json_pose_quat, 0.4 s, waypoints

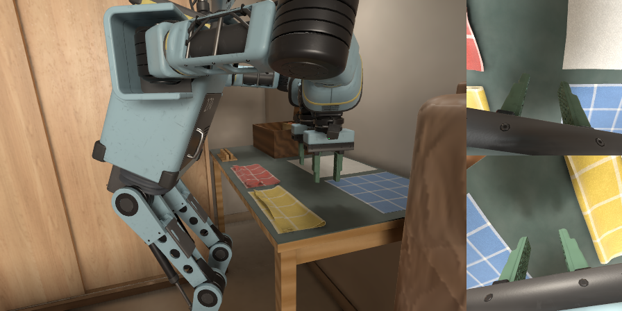R 430 -161 850, 0 0 -100, -99 -11 0, 41. L 419 14 846, 0 0 -100, 99 10 0, 41. Base. Camera 270 -787 1073, -12 96 -24, 99 11 -6
{"right": {"position": [0.430, -0.161, 0.850], "rotation": [0.000, -0.745, 0.667, 0.000], "gripper": 0.041}, "left": {"position": [0.419, 0.014, 0.846], "rotation": [0.000, 0.669, 0.743, 0.001], "gripper": 0.041}, "base": [0.000, 0.000, 0.000]}

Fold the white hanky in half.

{"right": {"position": [0.508, -0.034, 0.840], "rotation": [-0.002, -0.819, 0.574, 0.000]}, "left": {"position": [0.451, 0.123, 0.838], "rotation": [0.000, 0.574, 0.819, -0.003]}}
